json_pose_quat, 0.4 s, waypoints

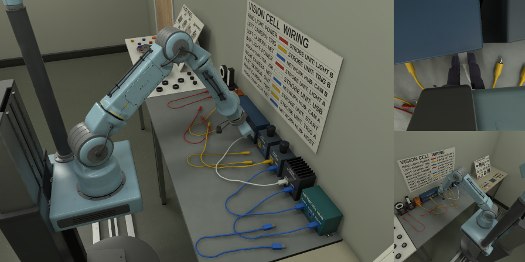R 661 110 44, 50 1 -87, 0 -100 -1, 15. Base. Camera 164 -847 863, 22 76 -61, 96 -29 -1
{"arm": {"position": [0.661, 0.110, 0.044], "rotation": [0.005, -0.966, 0.003, -0.259], "gripper": 0.015}, "base": [0.000, 0.000, 0.000]}

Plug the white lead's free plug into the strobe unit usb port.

{"arm": {"position": [0.660, 0.109, 0.044], "rotation": [0.004, -0.966, 0.002, -0.257], "gripper": 0.029}}
